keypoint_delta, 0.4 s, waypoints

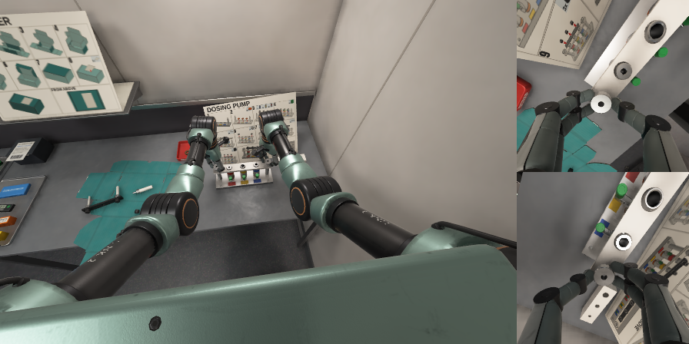R 43 687 497, 1 100 1, -66 0 75, 21, tips 0 -20 145, 12 18 146, -12 19 147. L -179 687 467, -1 100 -1, 66 0 -75, 21, tips 0 19 145, 12 -20 146, -12 -19 146. Base. Head -7 57. Camera 806, 0 84 54, 100 0 0

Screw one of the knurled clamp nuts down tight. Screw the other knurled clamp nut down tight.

R500500498467500505529500496t500510496i500491497m500491497 L498500500471501505532501494t500490496i500508497m500506498 B500500500
